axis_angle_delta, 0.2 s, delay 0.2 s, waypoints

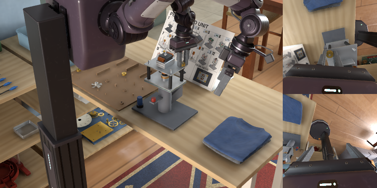R 271 -439 1208, -36 17 -92, -73 -67 16, 110. L 466 -9 1022, -1 0 -100, -100 4 1, 23. Base. Camera -537 -1252 1914, 45 70 -55, 84 -55 -1

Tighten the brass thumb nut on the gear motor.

right position: 0.1 0.1 0.0; rotation: -0.64 -0.14 0.75 0.5
left position: 0.2 0.2 0.0; rotation: 0.00 -0.01 -1.00 51.1; gripper: 1.0
base: 0.0 0.0 0.0
